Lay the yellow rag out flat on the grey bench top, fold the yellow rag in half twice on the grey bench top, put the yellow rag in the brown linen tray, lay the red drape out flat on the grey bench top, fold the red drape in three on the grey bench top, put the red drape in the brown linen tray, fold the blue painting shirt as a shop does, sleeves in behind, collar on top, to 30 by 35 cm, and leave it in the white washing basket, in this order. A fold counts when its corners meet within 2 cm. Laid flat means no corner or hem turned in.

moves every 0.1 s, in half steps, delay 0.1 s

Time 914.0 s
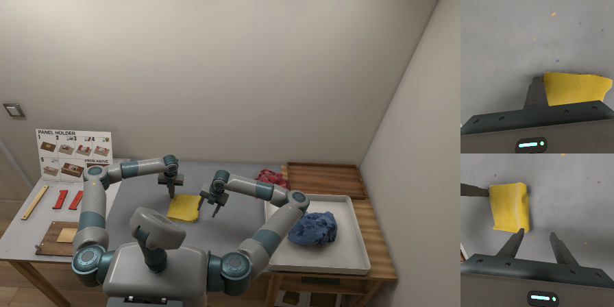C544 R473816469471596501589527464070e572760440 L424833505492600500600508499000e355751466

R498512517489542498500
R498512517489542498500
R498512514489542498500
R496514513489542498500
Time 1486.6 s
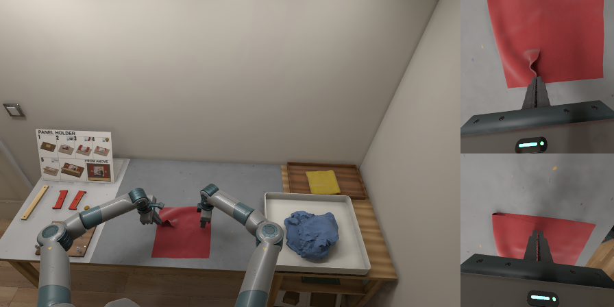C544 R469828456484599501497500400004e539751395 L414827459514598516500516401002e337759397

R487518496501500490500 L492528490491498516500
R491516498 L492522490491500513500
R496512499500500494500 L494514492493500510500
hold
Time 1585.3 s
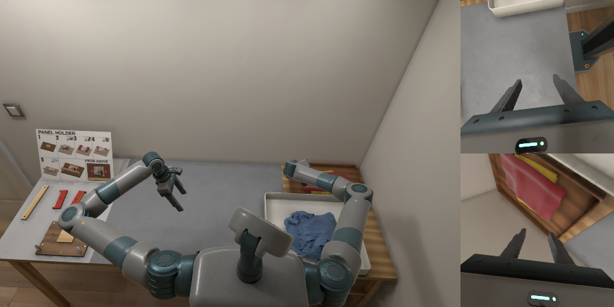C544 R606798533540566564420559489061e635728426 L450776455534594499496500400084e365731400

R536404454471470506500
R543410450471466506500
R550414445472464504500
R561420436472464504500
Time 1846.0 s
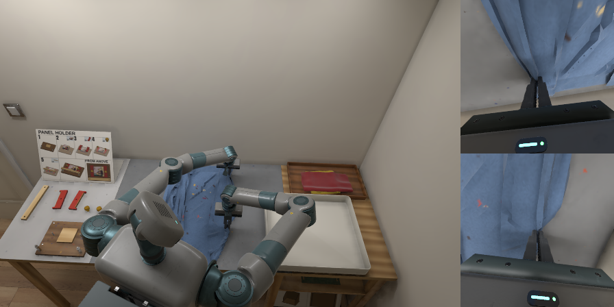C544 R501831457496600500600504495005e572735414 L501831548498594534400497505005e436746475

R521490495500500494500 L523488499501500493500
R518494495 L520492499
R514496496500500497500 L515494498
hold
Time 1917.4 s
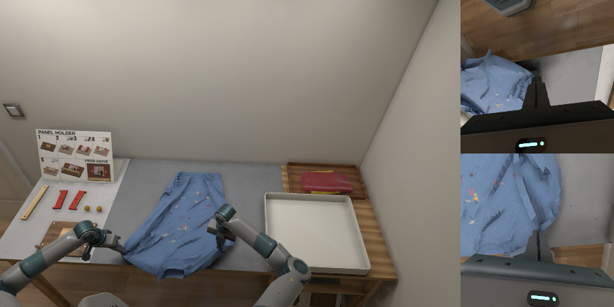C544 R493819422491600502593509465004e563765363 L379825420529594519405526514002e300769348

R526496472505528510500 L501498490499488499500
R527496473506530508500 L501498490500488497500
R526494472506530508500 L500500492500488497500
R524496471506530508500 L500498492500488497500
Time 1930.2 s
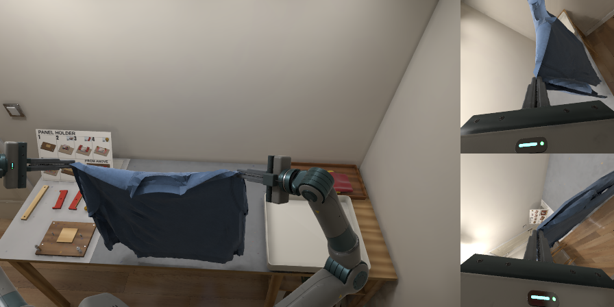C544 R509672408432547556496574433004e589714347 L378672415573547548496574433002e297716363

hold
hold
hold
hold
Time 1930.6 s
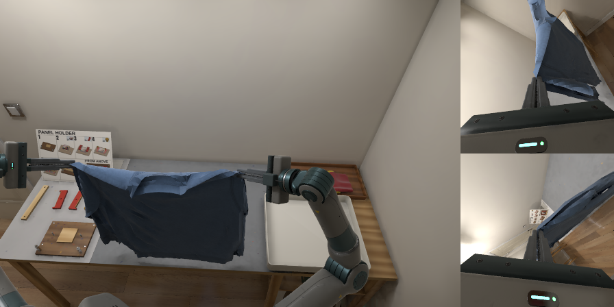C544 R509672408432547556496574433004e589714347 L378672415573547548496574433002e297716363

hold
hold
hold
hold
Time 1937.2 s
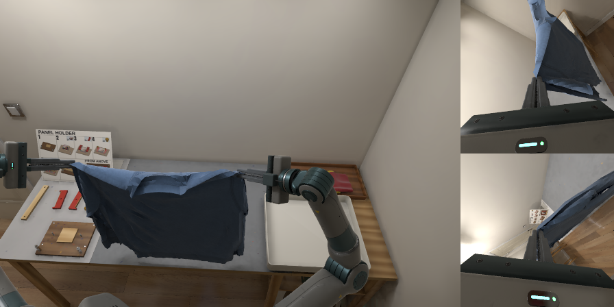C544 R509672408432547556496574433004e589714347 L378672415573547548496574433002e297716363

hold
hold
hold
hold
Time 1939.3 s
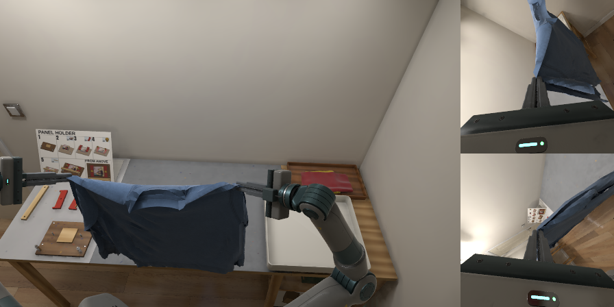C544 R508676397432547557496574433004e593716341 L378677405574547549497575434002e292719356

R499532486 L504534487
R497532489 L504534490
R498534493 L502534491
R498534496e513520474 L501534493
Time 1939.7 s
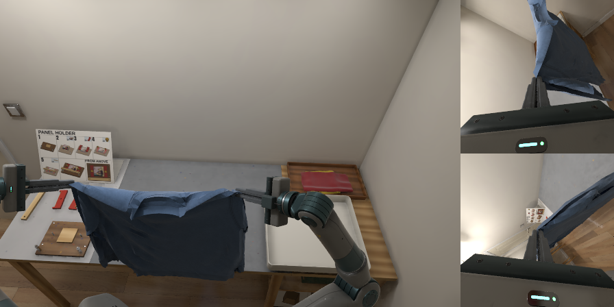C544 R508682395432547556496574433004e595720337 L378682403574547549497575434002e290723353

R500534497 L500534494
R501536496 L500534497499500499500
R503534494 L500536497
R503534494499500501500 L501538499
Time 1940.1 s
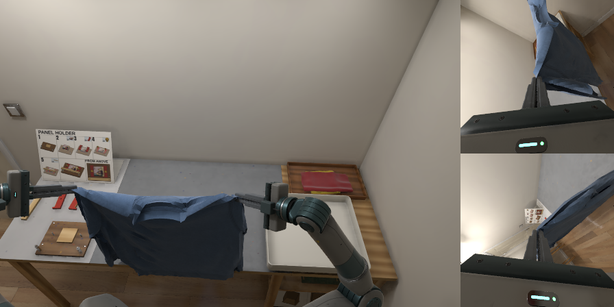C544 R508688395432547556496574433004e597723333 L378688403574547549497574433002e288727350

R503534494 L500536500499500501500
R500534494497500500500 L497534500
R500528497 L496526499497500500500e492510482
R500518497 L496518499
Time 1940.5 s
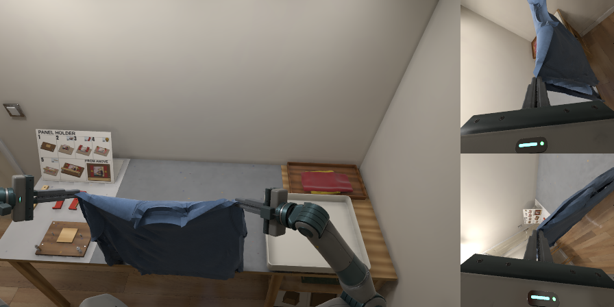C544 R508694395432548556496573432004e600727327 L378695403574548548496574433002e286731345

R500510497
hold
hold
hold
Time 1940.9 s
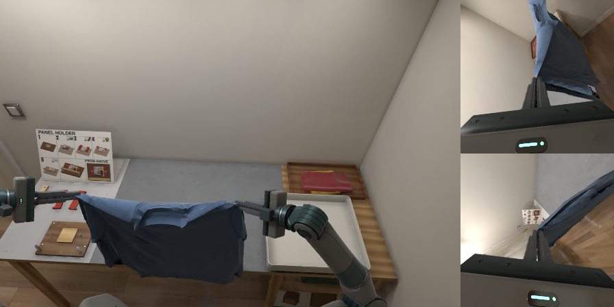C544 R508696395432548556496573432004e600727326 L378696403574548548497573432002e285732344

hold
hold
hold
hold
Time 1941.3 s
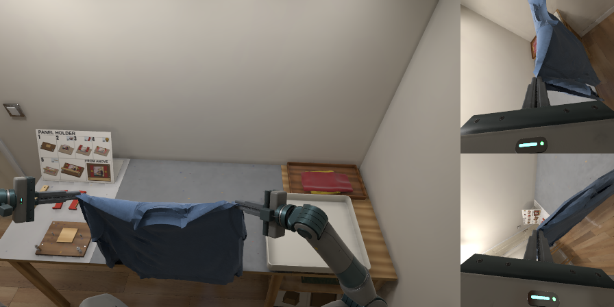C544 R508696395432548556496573432004e600727326 L378696403574548548497573432002e285732344

hold
hold
hold
hold
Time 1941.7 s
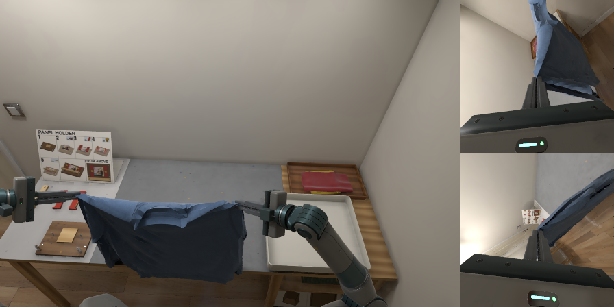C544 R508696395432548556496573432004e600727326 L378696403574548548497573432002e285732344

hold
hold
hold
hold
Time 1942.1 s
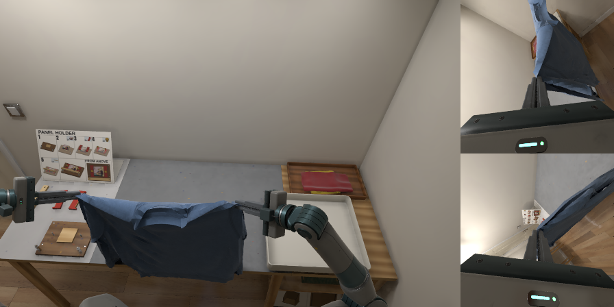C544 R508696395432548556496573432004e600727326 L378696403574548548497573432002e285732344

hold
hold
hold
hold
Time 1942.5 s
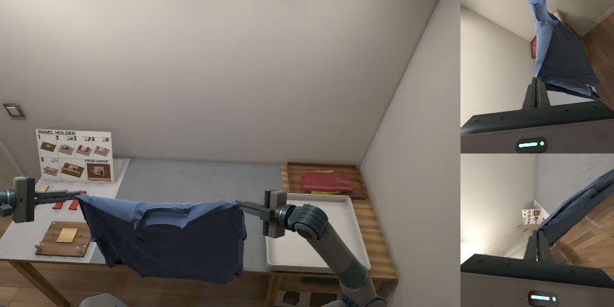C544 R508696395432548556496573432004e600727326 L378696403574548548497573432002e285732344

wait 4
R500498506e500494497 L500498506e500494497
R501498517 L501500514500498500500
R502500534500500500500 L501498531
R504502549499500499500 L501500544499498501500
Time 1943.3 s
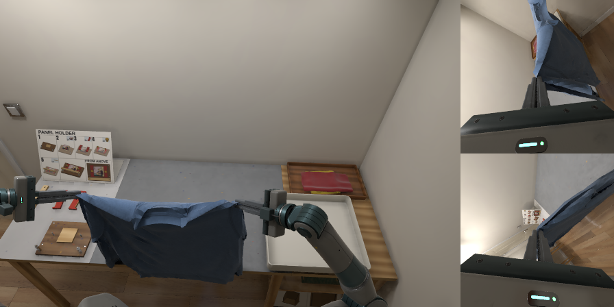C544 R508696397432548556496573432004e600726327 L378696405574548548497573432002e285731344

R506504559499502499500 L500500554
R506504565499502499500 L499502558499498501500
R504504563499502499500 L499504558500498503500
R504502561499502499500 L503504557500496503500
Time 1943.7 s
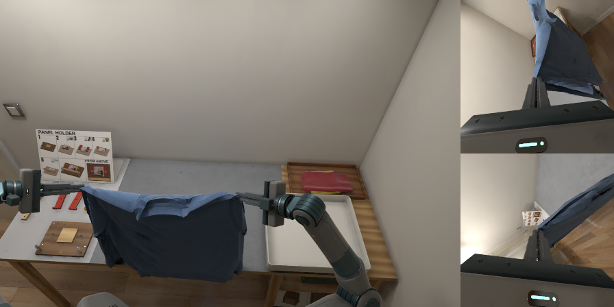C544 R509697405432549555496572431004e597727333 L378697413573549548496572431002e288731349

R504504561499504499500 L504506558
R503508562 L504510561499496501500
R503514562499504499500 L502516561
R502518561 L502520561499498501500
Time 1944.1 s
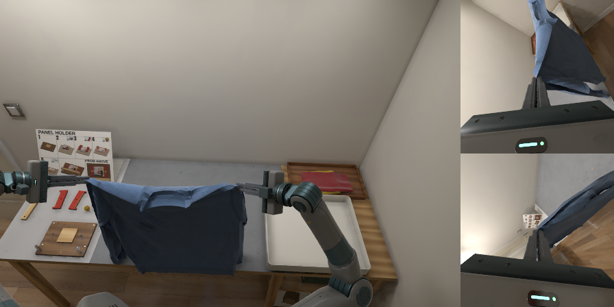C544 R509698417434551555496571430004e592729342 L379699424572550548496572430002e293732357

R503522559500504497500 L499524558500496503500
R504524558500504497500 L499526558500496503500
R504526558500504497500 L499528558499496504500
R504530555498504496500 L500530557499496504500
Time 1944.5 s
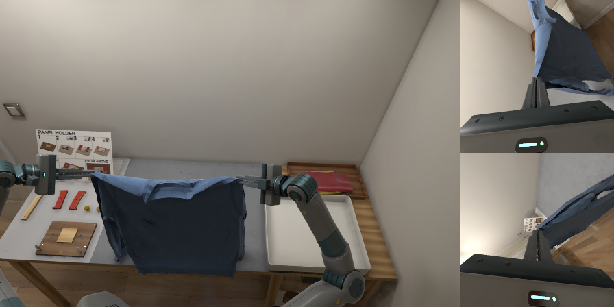C544 R510702427435552556496571430004e589730347 L379703434570552549496571430002e297734361

R503534554498506496500 L503532554499494504500
R502540551498506496500 L504536549499494504500
R502542548500506494500 L502540548500494506500
R504544547500506494500 L501544547500494506500
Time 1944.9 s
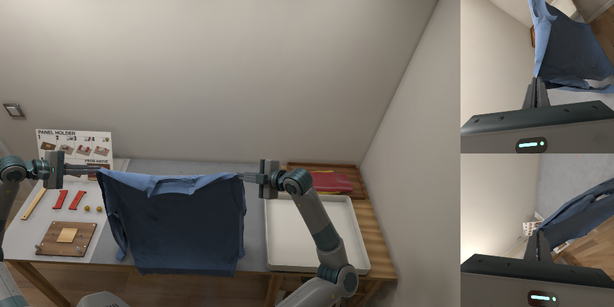C544 R510708437438554556496570429004e587732350 L379709443568554550496570429002e300735364

R504546547500508494500 L502546548500492506500
R502548545500508494500 L504546547500492506500
R505546545500508494500 L504546547499492507500
R504546544498506493500 L504544547500492508500
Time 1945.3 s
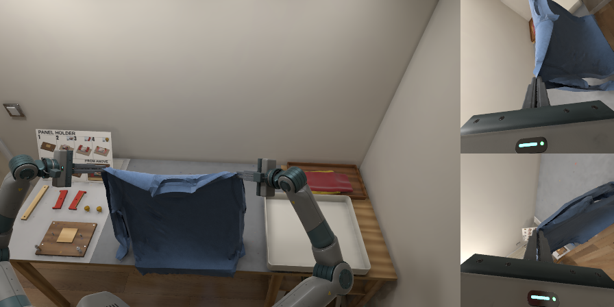C544 R511716445442557558496570428004e585735352 L380717451564557552496570428002e302738367

R502544545500506492500 L504544547
R501544547500508492500 L502544545502492507500
R501544547501508493500 L502544545500492506500
R501544547501508493500 L501546544502492507500
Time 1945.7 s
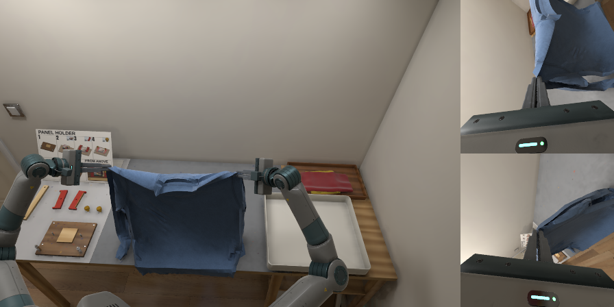C544 R511724453446560560496569428004e582737356 L380724459560559554496570428002e305740369

R502544545501508493500 L502544545502492507500
R504546544501508493500 L504546547502492507500
R504546544501508493500 L502544545502492507500
R504546544501508493500 L501544544500492508500
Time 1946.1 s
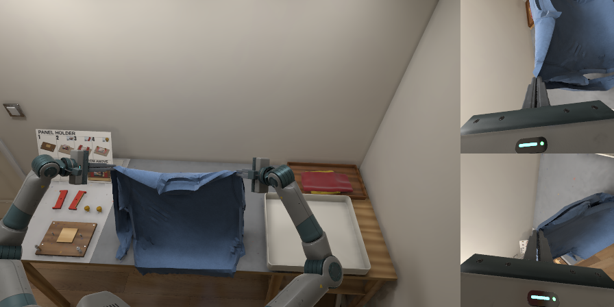C544 R512730460451561562496569428004e580739358 L381731466556561556496570428002e308742371

R505544545501508493500 L501544544500492508500
R505544545501508493500 L499546545502492507500
R502546545501508493500 L502546545502492507500
R501546544501508493500 L505548542502492507500
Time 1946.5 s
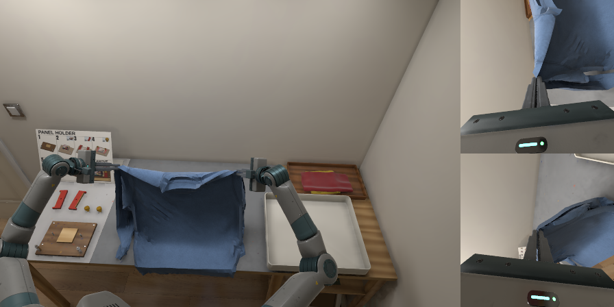C544 R512738467455563564496569428004e576741361 L381739474551563559496569428002e311744373

R501544544500508492500 L505546542502492507500
R501544544500508492500 L504546544502492507500
R501544544501508493500 L502546545502492507500
R501544541501506493500 L501544544502492507500
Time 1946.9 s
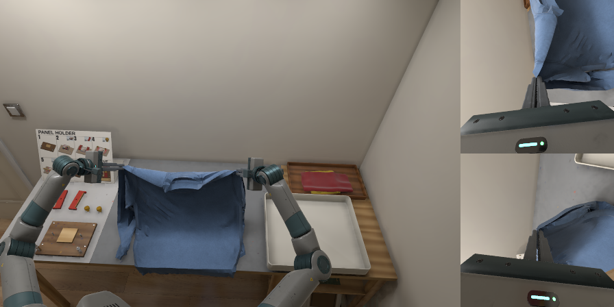C544 R513747476462565565496569428004e571743365 L382748483545565561496570428002e316746377

R500536533500506494500 L500536535500494506500
R501526523 L501526523500496506500
R501514511
L500504503
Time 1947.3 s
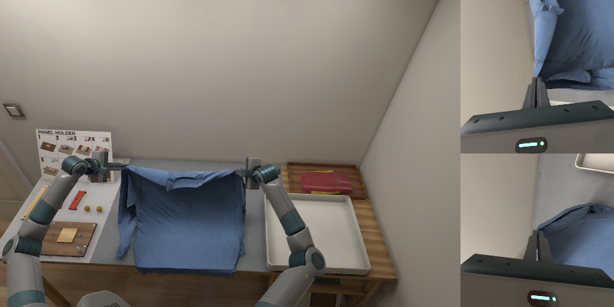C544 R513753481465567566496569428004e569744367 L382754488541566562496569428002e319747378

hold
R500498497
hold
hold
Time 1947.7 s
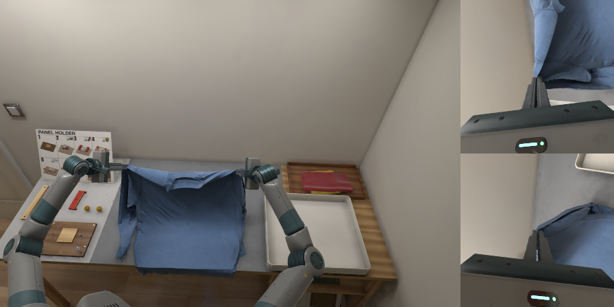C544 R513754482466567566496569428004e568745367 L382755489541567562496570428002e319747379

hold
hold
R498496496 L500494494
hold
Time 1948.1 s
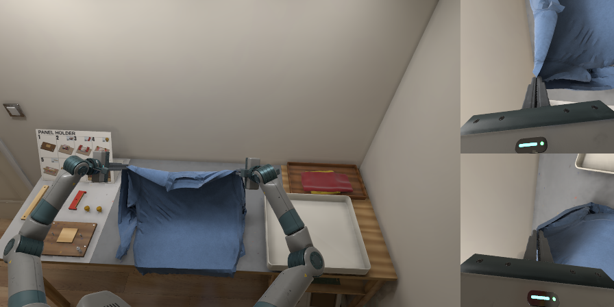C544 R513754482466567566496569428004e568745367 L382755489541567562496570428002e319747379

hold
R500496497 L500496497
hold
hold
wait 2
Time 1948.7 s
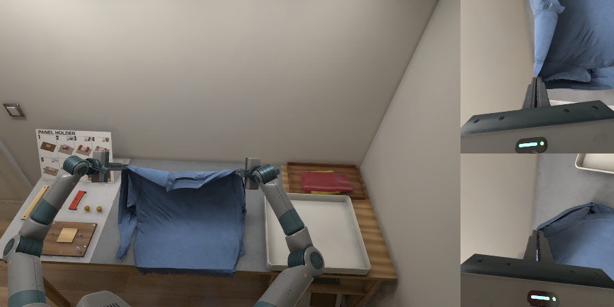C544 R512754482466567566496569428004e568745367 L382754489541567562496570428002e319747379

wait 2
R500496494 L500498494 B501500500
R500496492 L500498492 B502500500
R499498489 L499498489 B504500500
R499498486 L499498486 B505500500
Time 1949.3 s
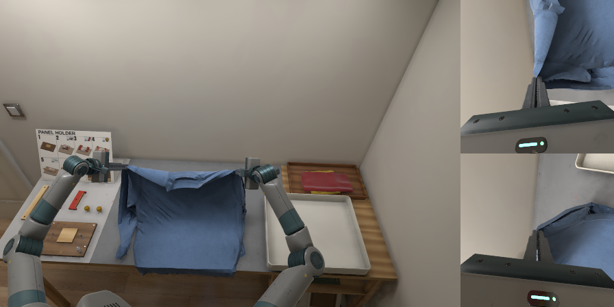C544 R512754482466567566496569428004e569745368 L382754489541567563496570428002e319747379

R499498483 L498498482 B506500500
R498498479 L498498479 B507500500
R499498475 L496496475 B508500500
R499498472 L497496473 B509500499
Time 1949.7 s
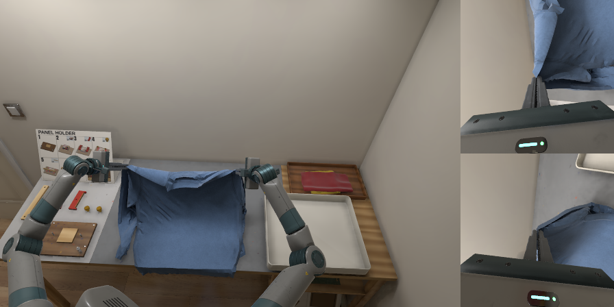C544 R512754482466567566496569428004e570745369 L382755489540567563496570428002e318748380

R500498470 L497496470 B510500499
R499496469 L499496469 B511500500
R497498468 L497498465 B512500500
R495496463 L497498462e487514485 B513500500
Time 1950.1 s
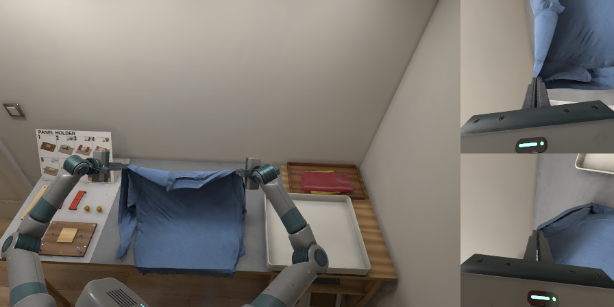C544 R513754482466567566496569428004e573746370 L382754489540567563496570428002e315748382

R498498460 L497498459 B514500500
R497498459 L497498459 B514500499
R498498458 L496496456 B515500499
R498496455 L498498455 B516501500
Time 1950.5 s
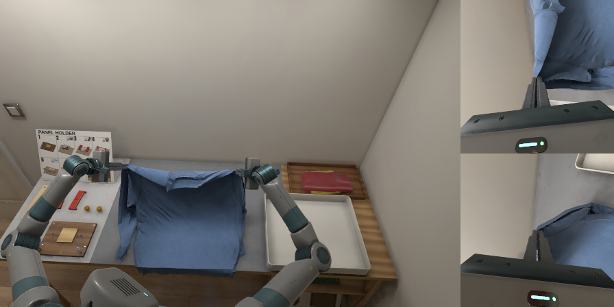C544 R513754482466567566496569428004e577747373 L382754489541567563496570428002e312750386

R498496455 L496498453 B516501500
R495498455 L496498453 B516500499
R495498452 L496498451 B517500499
R498498449 L498496449 B517500500
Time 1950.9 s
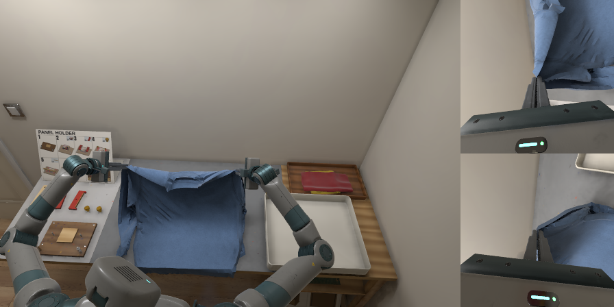C544 R512754482466567566496569428004e580747375 L382754489541567563496570428002e309751388

R496498451 L496498451 B517500500
R496496451 L496498448 B517500500
R498496449 L496498448 B517500499
R496498451 L498498449500498500500 B517500499
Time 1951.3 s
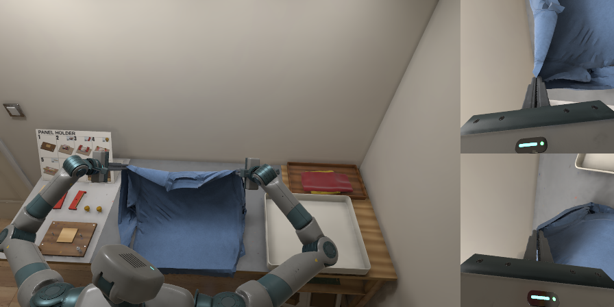C544 R512754482466567566495569428004e584747379 L382754488541567563496570428002e304751392

R498498449 L498496449 B517500499
R496498451500498500500 L496496451 B517500500
R498498452 L496498451 B517500500
R496498453 L495498452 B516501500
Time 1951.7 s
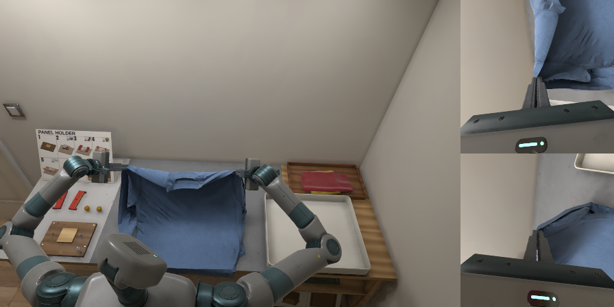C544 R513754481466567566496569428004e587747381 L382754488540567563496570429002e302751394

R495498455 L496498453 B515501499
R495498455 L496498453 B515500499
R496496456 L496498456 B515500500
R499498459 L499498459 B514500500
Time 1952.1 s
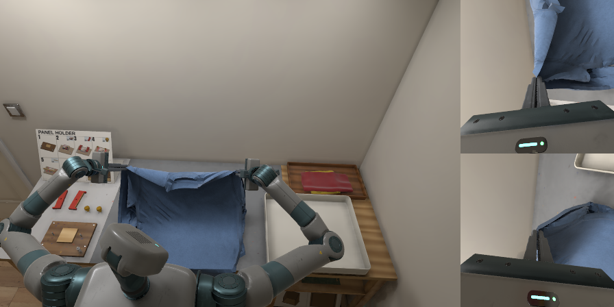C544 R512754481466567566496570428004e591747384 L382754488540567563496570429002e298750397

R500498462 L497498462 B513500499
R498498463 L497498462 B512500500
R497498465 L498498463 B511500500
R497498468 L497498468 B510500500
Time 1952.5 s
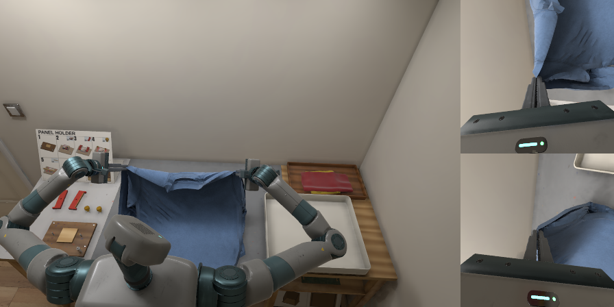C544 R512754480466567566496569428004e593746386 L382754487540567563496570428002e295749399

R499496472 L500498470 B509500499
R499498475 L499496475 B508500500
R499498477 L497496476 B508500500
R499498480 L498496479 B507500500
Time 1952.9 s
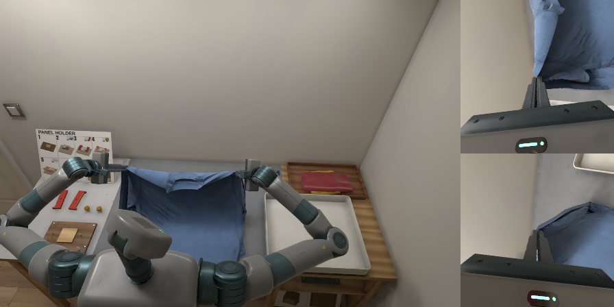C544 R512754480466567566496569428004e595746387 L382754487540567563496570428002e294749400

R499498483 L499498483 B505500500
R499498486 L499498486 B503500500
R499496486 L498498487 B502500500
L498498490
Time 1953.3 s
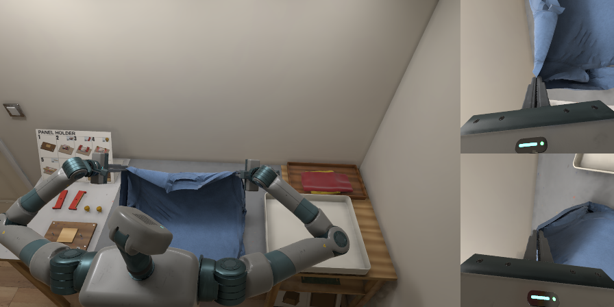C544 R512754479466567566496569428004e596745388 L382754486540567563496570428002e293748401

R500498494 L500498494
hold
hold
hold
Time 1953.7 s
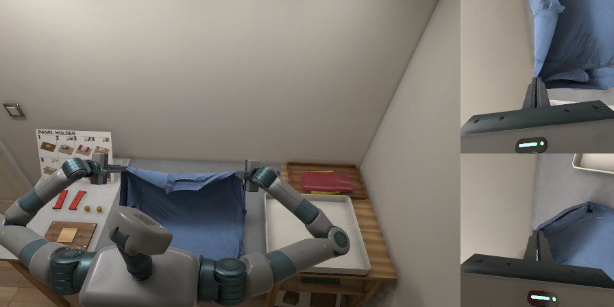C544 R512754479466567566496569428004e596745387 L382754486540567563496570428002e293748401

hold
L500498497
hold
hold
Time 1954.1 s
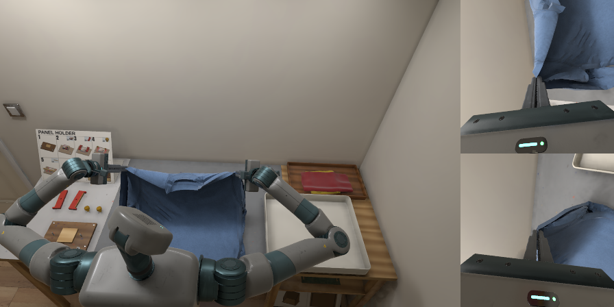C544 R512754479466567566496569428004e596745387 L382754486540567563496570428002e293748401

hold
hold
hold
hold
hold
